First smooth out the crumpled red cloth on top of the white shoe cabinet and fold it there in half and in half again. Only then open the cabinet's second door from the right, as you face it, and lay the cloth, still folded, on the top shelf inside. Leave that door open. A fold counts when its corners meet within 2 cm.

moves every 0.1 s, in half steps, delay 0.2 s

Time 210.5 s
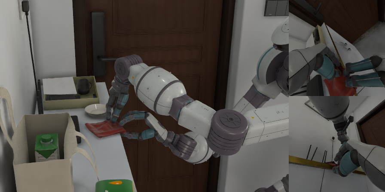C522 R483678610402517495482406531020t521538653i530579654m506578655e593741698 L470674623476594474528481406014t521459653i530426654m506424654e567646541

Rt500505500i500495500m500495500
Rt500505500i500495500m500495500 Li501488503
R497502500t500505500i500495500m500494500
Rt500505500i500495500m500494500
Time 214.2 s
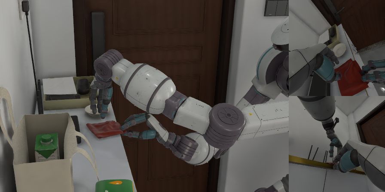C522 R484678608402517495482407531000t522548654i530567656m505563655e593741696 L458662613494600495543498410034t521469653i530415655m506415654e565643545

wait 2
Rt500507498i499497499
Rt499493502i499514503m502490490
Rt499469503i496539503m503483469
Rt500455501i495548500m503488449
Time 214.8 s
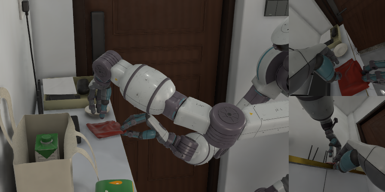C522 R484678608402517495482407531000t521548654i530567656m505563655e593741696 L458662612494600496545499410034t521469653i530415655m506415654e565642545

Rt501450497i494544495m501500454
Rt501466495i495525494
Rt500480496i497514496m500504492
Rt500491498m500503496
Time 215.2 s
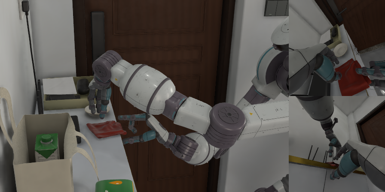C522 R484678608402517495482407531055t521507656i525616657m508548605e593741696 L458662612494600496545499410034t521469653i530415655m506415654e565642545

Rt500496499m500502496
Rt500501500i500499500m500502497
Rt500504501i500495501
Ri499495501
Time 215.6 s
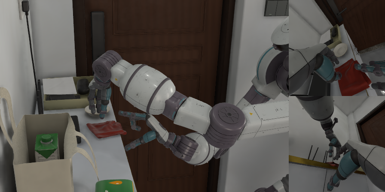C522 R484678608402517495482407531084t522486652i522628653m508554594e593741696 L458662612494600496545499410034t521469653i530415655m506415654e565642545

Rt499505501i499497500
Rt500507501i500501499
Ri500503498
Rt500505500i500504498
